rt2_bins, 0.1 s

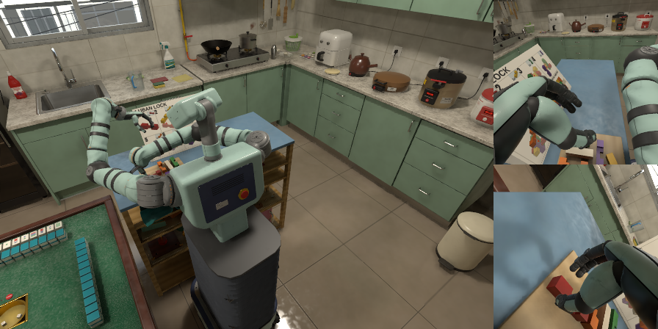R 479 192 54, 2 -17 -98, 99 11 1, 38, tips 12 14 104, 18 65 105, 4 65 105. L 492 111 289, -56 -32 -76, -50 87 0, 38, tips 12 -14 104, 18 -64 105, 3 -65 105. Base. Camera -668 349 927, 65 -44 -62, -57 -82 -1

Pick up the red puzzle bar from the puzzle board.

0 128 128 122 128 129 128 134 128 128 128 128 128 128 128 128 128 128 128 128 128 128 128 134 128 128 128 128 128 128 128 128 128 128 128 128
